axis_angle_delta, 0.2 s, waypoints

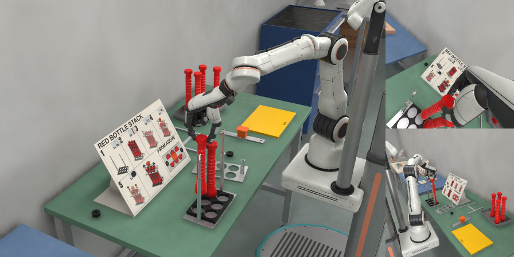R 361 522 294, 1 -1 -100, 98 21 1, 18, tips 21 39 176, 22 93 178, 10 64 89, -14 61 79, -31 59 72. Base. Camera -311 1611 1052, 47 -73 -49, -84 -54 0

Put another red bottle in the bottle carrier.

position: -1.3 0.0 -1.4; rotation: 0.11 0.80 0.58 0.9; gripper: 0.2; thumb: 0.2 2.1 -0.5; index: 0.3 -2.0 -0.6; middle: 0.0 -0.1 0.1; ring: 0.0 0.0 -0.1; little: 0.1 0.0 0.1
base: 0.0 0.0 0.0
